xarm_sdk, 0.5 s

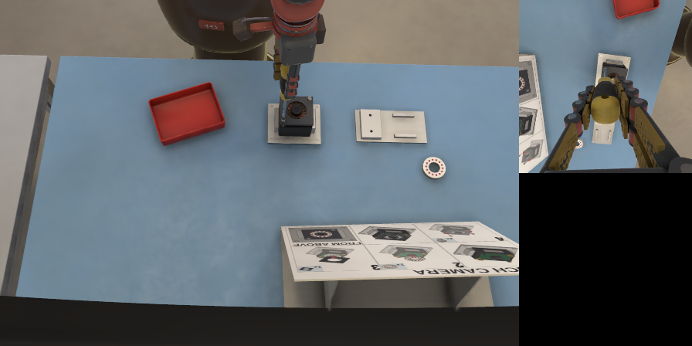R 450 202 233, -1 1 -100, -96 -28 0, 30. Base. Camera 934 202 1029, -35 -3 -94, -13 99 1
arm.set_servo_cartesian([449.7, 201.6, 233.1, 179.7, 0.5, -73.9])
arm.set_gripper_position(195)
base.move(0.0, 0.0, 0.0)

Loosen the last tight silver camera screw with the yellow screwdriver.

arm.set_servo_cartesian([450.0, 201.8, 238.3, 180.0, 0.3, -15.7])
arm.set_gripper_position(0)
base.move(0.2, -0.1, 0.0)
